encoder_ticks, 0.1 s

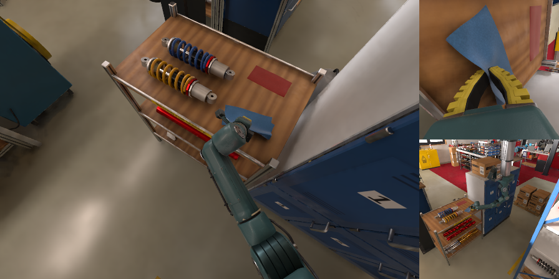R joints 32 -22 60 54 -36 -72 -24, 266 -380 858, -3 -64 -77, -4 -76 64, 0. Torso joints 320. Base. Camera 228 -48 1491, 18 -31 -93, -86 -51 0
2417,1793,2728,2660,1640,1226,1774,0,320,0,0,2048

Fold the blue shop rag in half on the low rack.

2417,1793,2728,2660,1640,1226,1774,0,320,0,0,2048
